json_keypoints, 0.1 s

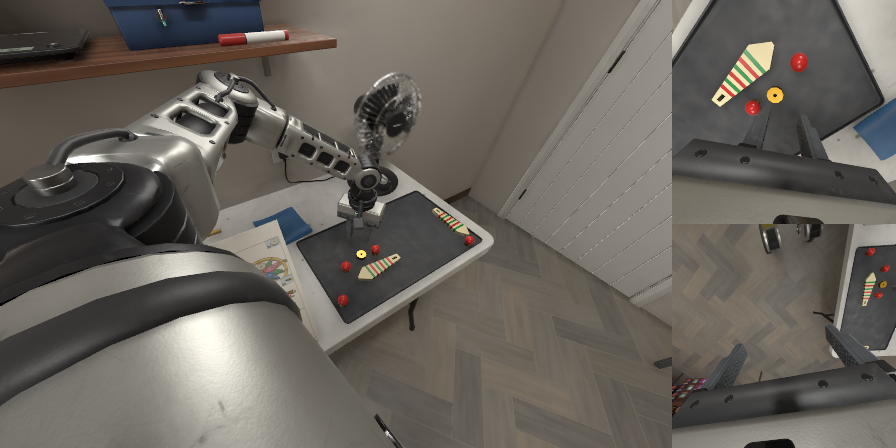R 384 -120 1201, 0 0 -100, 0 100 0, 110. L 435 354 826, 0 1 -100, -43 90 1, 38. Base. Head 49 46. Camera 93 61 1332, 46 52 -72, 75 -66 0
{"right": {"points": [384.3, -120.3, 1321.1, 384.3, -185.3, 1201.1, 384.4, -55.3, 1201.1]}, "left": {"points": [434.8, 353.8, 946.0, 422.1, 380.6, 826.2, 447.3, 328.3, 825.9]}, "base": [0.0, 0.0, 0.000], "head": [0.849, 0.800]}

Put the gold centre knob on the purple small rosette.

{"right": {"points": [384.6, -120.3, 1321.1, 384.6, -185.3, 1201.1, 384.6, -55.3, 1201.1]}, "left": {"points": [429.2, 332.4, 922.0, 416.4, 359.0, 802.2, 441.6, 306.7, 801.9]}, "base": [-0.1, 0.1, 0.000], "head": [0.848, 0.800]}
